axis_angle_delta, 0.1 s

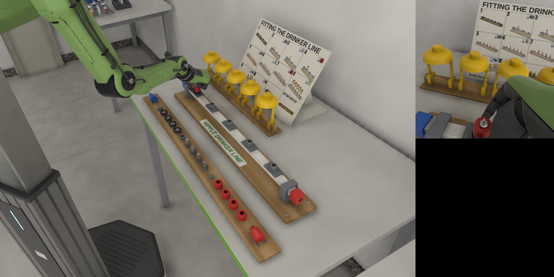R 564 -241 99, 30 33 -89, 75 -67 0, 16, tips 16 25 124, 15 68 125, 7 45 62, -10 43 56. Base. Camera -457 -821 786, 68 37 -63, 43 -90 -7

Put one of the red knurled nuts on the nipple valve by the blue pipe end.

position: 0.0 0.0 0.1; rotation: 0.82 -0.42 0.38 0.1; gripper: 1.9; thumb: 0.0 -0.2 0.0; index: 0.0 0.2 0.0; middle: 0.0 -0.1 0.3; ring: 0.0 -0.1 0.2
base: 0.0 0.0 0.0
